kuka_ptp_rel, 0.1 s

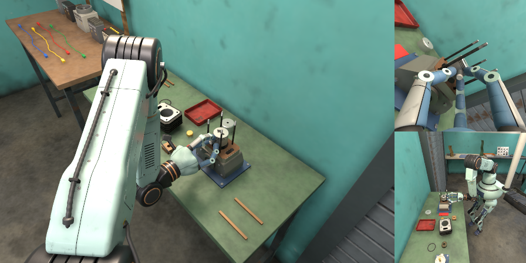R joints -21 59 130 -133 104 -111, 482 11 126, 91 -42 2, -37 -78 50, 17, tips 0 -18 146, 14 8 146, -14 8 146. Torso joints 280. Base. Camera -47 -167 712, 66 28 -70, 40 -92 0

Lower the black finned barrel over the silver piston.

GRIP(20.5)
